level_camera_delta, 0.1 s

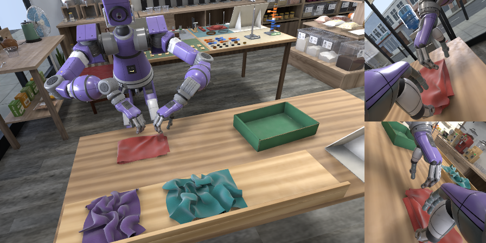R -254 591 836, 2 100 -1, 82 -3 -57, 42, tips 15 18 124, 21 76 125, 4 75 125, -13 76 122. L -129 594 820, -20 97 -13, 82 24 52, 37, tips 15 -23 124, 21 -74 125, 4 -75 126, -12 -74 122. Base. Camera 658, -4 57 82, 100 7 0

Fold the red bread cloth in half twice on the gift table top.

R503503497496515493497t500502500i500498500m500499500r500500500 L496503501496500506497t499499500i500501500m500502500r500502500 B500500500
